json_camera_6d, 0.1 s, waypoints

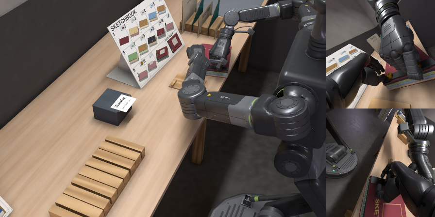R 261 -181 1686, 0 75 66, -49 58 -65, 12, tips 17 28 106, 18 66 108, 7 43 72, -10 40 62, -22 40 56. L 160 -218 1693, 1 32 95, -1 95 -32, 4, tips 15 -37 124, 21 -56 126, 4 -56 125, -12 -57 122, -27 -59 109. Base. Camera 1016, 0 -75 -66
{"right": {"position": [0.261, -0.181, 1.686], "rotation": [0.873, 0.319, -0.368, -0.488, 0.579, -0.653], "gripper": 0.012, "thumb": [0.017, 0.028, 0.106], "index": [0.018, 0.066, 0.108], "middle": [0.007, 0.043, 0.072], "ring": [-0.010, 0.040, 0.062], "little": [-0.022, 0.040, 0.056]}, "left": {"position": [0.160, -0.218, 1.693], "rotation": [1.000, 0.007, -0.009, -0.010, 0.948, -0.317], "gripper": 0.004, "thumb": [0.015, -0.037, 0.124], "index": [0.021, -0.056, 0.126], "middle": [0.004, -0.056, 0.125], "ring": [-0.012, -0.057, 0.122], "little": [-0.027, -0.059, 0.109]}, "base": [0.000, 0.000, 0.000]}

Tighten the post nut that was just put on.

{"right": {"position": [0.260, -0.181, 1.685], "rotation": [0.996, -0.065, 0.069, 0.094, 0.655, -0.750], "gripper": 0.009, "thumb": [0.017, 0.031, 0.106], "index": [0.018, 0.062, 0.108], "middle": [0.006, 0.043, 0.074], "ring": [-0.010, 0.041, 0.066], "little": [-0.021, 0.039, 0.059]}, "left": {"position": [0.159, -0.215, 1.695], "rotation": [1.000, 0.005, -0.005, -0.006, 0.947, -0.320], "gripper": 0.015, "thumb": [0.015, -0.026, 0.126], "index": [0.021, -0.057, 0.126], "middle": [0.004, -0.056, 0.125], "ring": [-0.012, -0.057, 0.122], "little": [-0.027, -0.059, 0.109]}, "base": [0.000, 0.000, 0.000]}
